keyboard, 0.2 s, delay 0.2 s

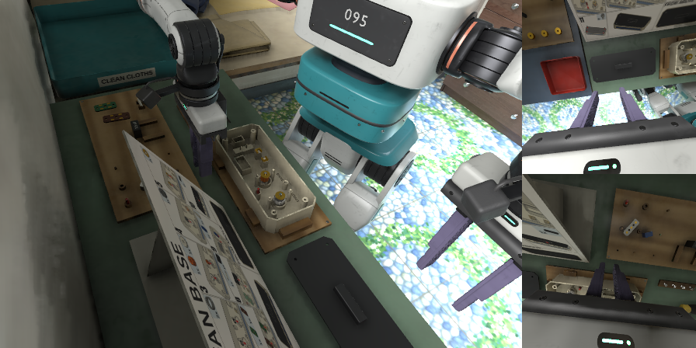R -72 510 475, 0 100 0, -47 1 88, 20. L 273 394 194, 0 100 0, -47 0 88, 50. Base. Camera 583, 7 74 67, 100 -9 0

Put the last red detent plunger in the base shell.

R> a38 f1 s17 x4
